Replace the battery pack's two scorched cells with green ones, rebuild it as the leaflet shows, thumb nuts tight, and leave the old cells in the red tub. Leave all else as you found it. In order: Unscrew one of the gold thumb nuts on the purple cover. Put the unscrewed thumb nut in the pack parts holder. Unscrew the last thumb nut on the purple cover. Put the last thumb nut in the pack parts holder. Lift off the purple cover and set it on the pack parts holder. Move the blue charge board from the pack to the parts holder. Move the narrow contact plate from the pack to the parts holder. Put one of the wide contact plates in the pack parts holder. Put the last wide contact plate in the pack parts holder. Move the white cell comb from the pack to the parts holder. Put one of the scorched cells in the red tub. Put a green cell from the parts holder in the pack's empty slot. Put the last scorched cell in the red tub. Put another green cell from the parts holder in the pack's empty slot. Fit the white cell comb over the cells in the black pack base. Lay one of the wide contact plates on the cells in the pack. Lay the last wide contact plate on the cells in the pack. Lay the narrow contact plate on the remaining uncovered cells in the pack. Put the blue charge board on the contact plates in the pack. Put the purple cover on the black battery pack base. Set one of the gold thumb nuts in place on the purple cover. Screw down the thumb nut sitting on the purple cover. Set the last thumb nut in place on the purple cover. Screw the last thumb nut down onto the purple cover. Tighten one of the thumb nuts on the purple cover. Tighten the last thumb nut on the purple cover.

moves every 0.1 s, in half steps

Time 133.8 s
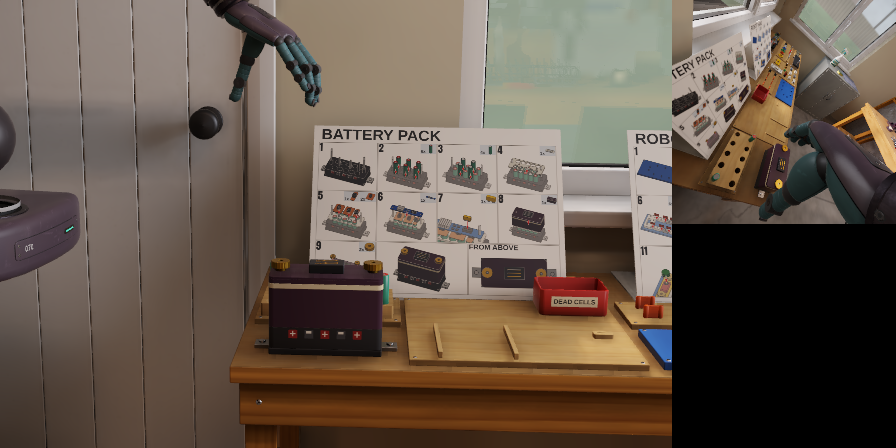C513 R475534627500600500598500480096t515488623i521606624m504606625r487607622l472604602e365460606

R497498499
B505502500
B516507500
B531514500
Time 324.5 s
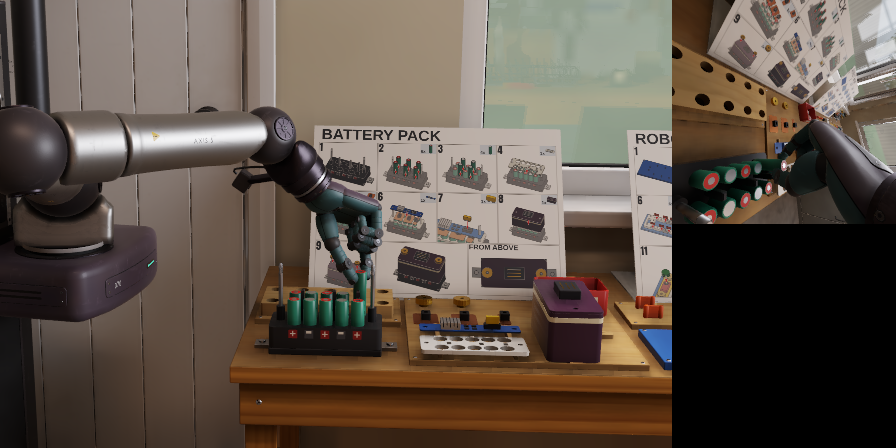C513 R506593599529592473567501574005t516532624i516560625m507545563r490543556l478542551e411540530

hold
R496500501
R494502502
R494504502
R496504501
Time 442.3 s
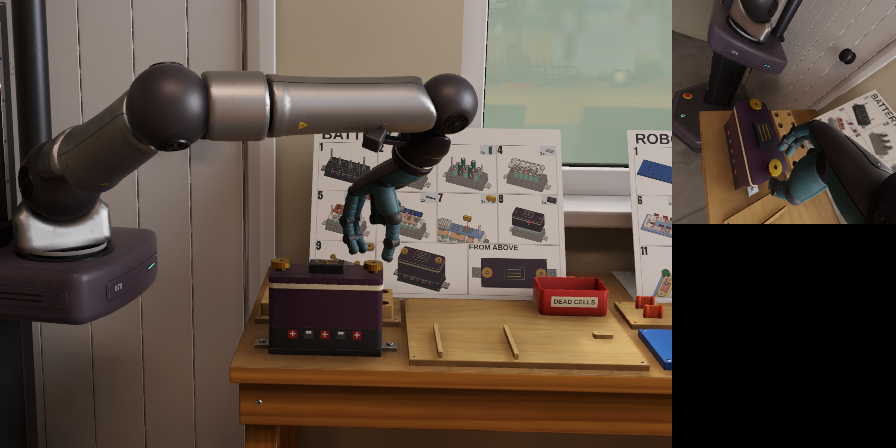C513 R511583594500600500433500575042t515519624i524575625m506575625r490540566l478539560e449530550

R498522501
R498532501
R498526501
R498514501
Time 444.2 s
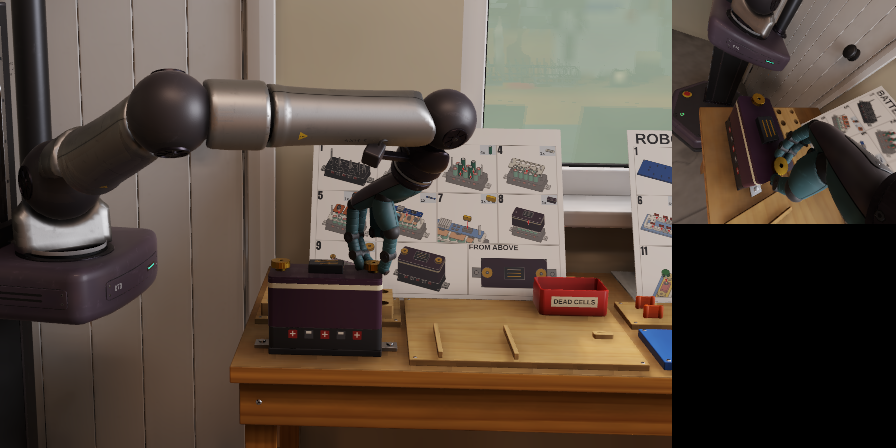C513 R510587595499600500433500575020t515525624i524561626m506560626r490540566l479539560e449532549

Rt503530489i497486494m499487493r500500497l501500497
Rt504531488i497484493m499486492
R497498499500504500500t504531488i497482493m499484492r500500497l500500497
R498498501499526498500r500500497
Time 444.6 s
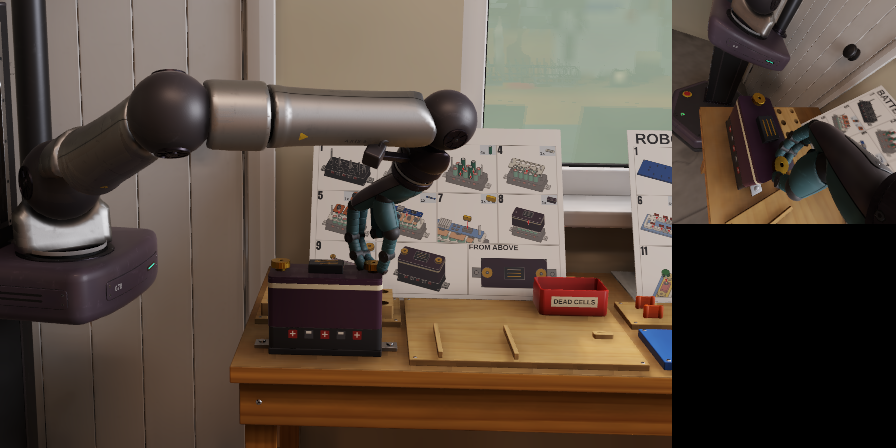C513 R511588595499600500434500575016t514529624i523560625m506559625r491540563l479539557e449532549

R497498499499552498500l500500498
R497498499501572497500r500500497l501501498
R499498498502580499500e433480470
R499498498502580499500t505531487r499501497l500501498
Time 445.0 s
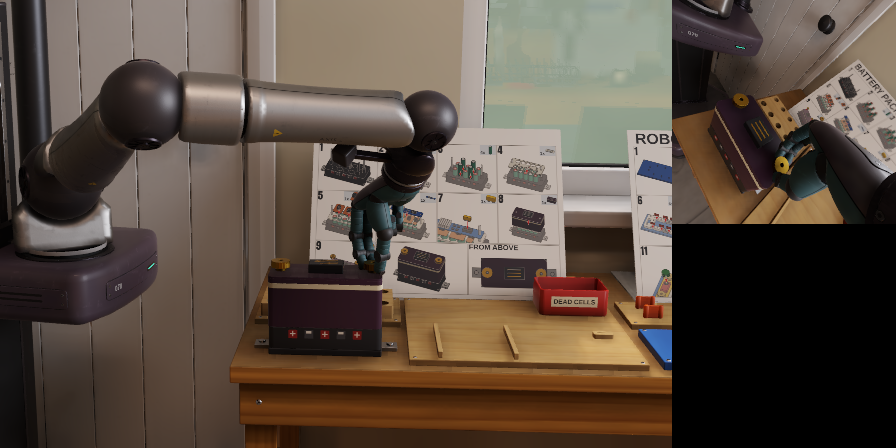C513 R511588595500600500458500591016t513529624i523560625m506559625r491540560l479540554e440528545

R499498498500580500500
R497498499500582500500
R497498499500578500500t507531488r500501499l500501498
R497498499501556497500
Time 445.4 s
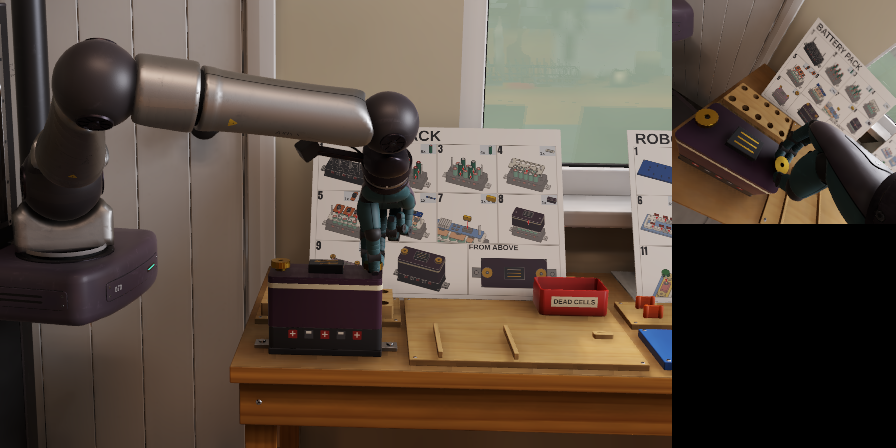C513 R511588595499600500510500599016t512529624i523560625m506560625r490541557l478541552e428522542

hold
Rr500501499
R497498499500502500500
hold
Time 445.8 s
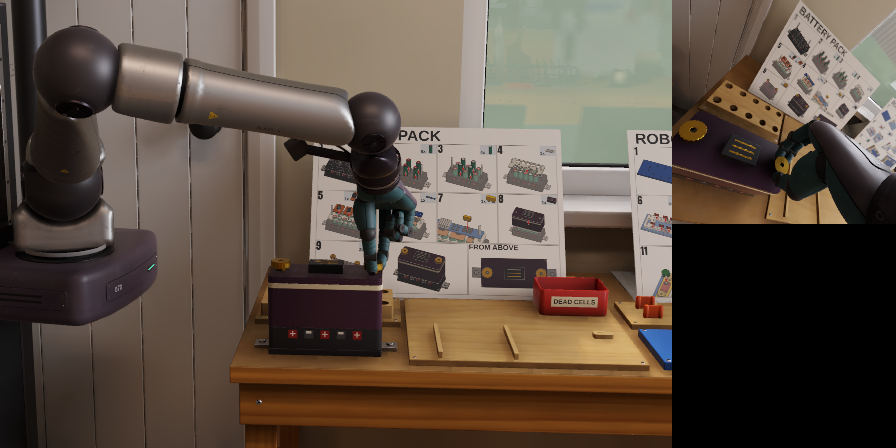C513 R511588595500600500523499597016t513529624i523560625m506560625r490542556l478542551e425520542

R497498499500504500500
R497498499500520500500
R497498499500538500500e470474505
R497498499498552501500
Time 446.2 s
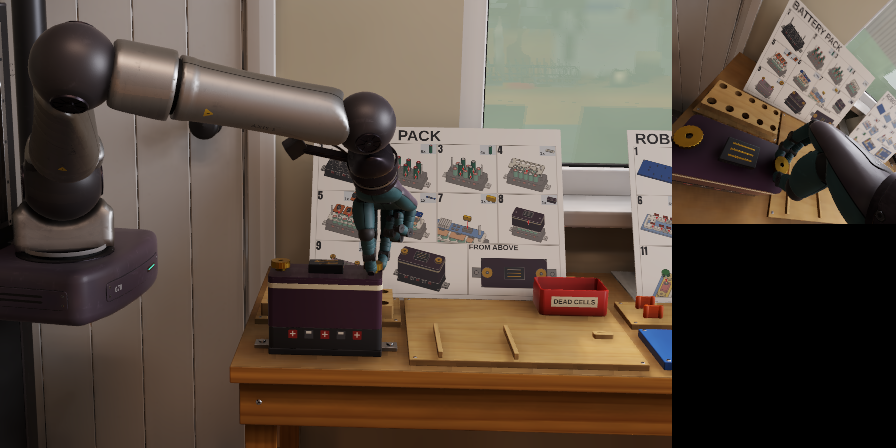C513 R511588595500600501529499596016t513529624i523560625m506560625r490542556l478542551e423518543

R497498499500558500500
R496498500500560500500
R497498499500556500500
R497498499499540498500
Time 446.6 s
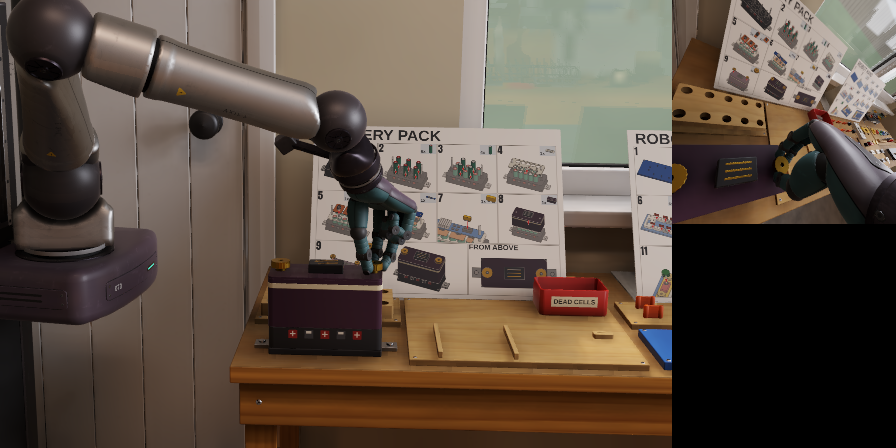C513 R511588595500600501558500581016t512529624i523560625m506560625r490542556l478542551e416509547

Rt509531488r500501500
hold
hold
hold
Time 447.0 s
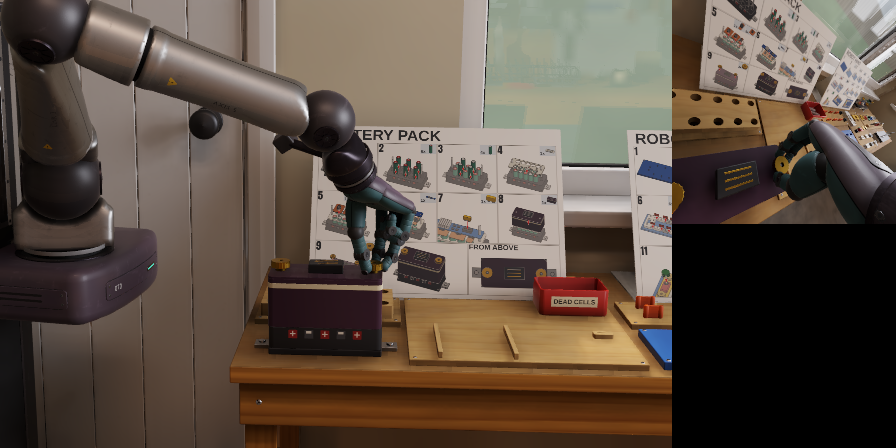C513 R511588595501600501568499573016t512529624i523560625m506560625r490543556l478542551e414506549

R496498500498520501500
R496498500498538501500t510531488
R496498500498552501500
R496498500500552500500
